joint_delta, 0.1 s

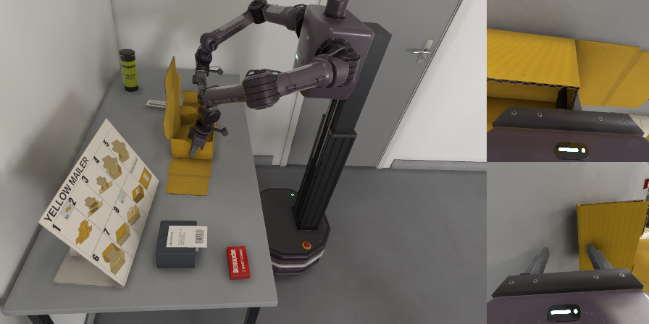R joints 79 58 -108 82 -41 32 124, 508 -235 71, 4 64 -77, 6 76 64, 75. L joints 86 29 -118 90 -50 -18 146, 534 129 30, 30 -2 -95, 5 100 0, 2. Torso joints 776. Base. Camera 498 1140 855, -13 -75 -64, -99 8 11

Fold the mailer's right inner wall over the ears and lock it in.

R471490513483530526501501 L487491495486513488502498 T499 B500500500
